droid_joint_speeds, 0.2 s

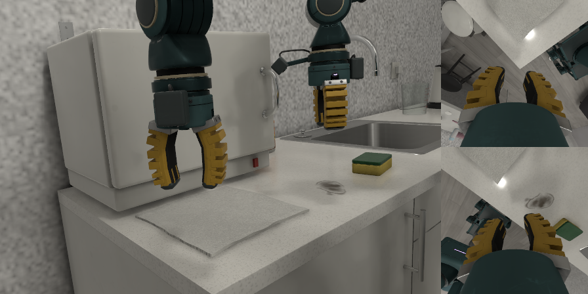R joints -29 46 -1 88 -20 57 -10, 550 60 153, 0 0 -100, 77 -64 0, 33. L joints 23 28 6 97 -28 52 -51, 531 380 128, 0 0 -100, -76 -65 0, 34. Torso joints 157. Camera 170 618 244, 77 -61 -19, -63 -77 -7

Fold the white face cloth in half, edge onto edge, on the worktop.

[0.01, 0.44, 0.23, -0.35, -0.24, 0.00, -0.76, 0.64, 0.00, 0.26, 0.19, -0.05, -0.23, -0.08, -0.76, 0.64, 0.000]
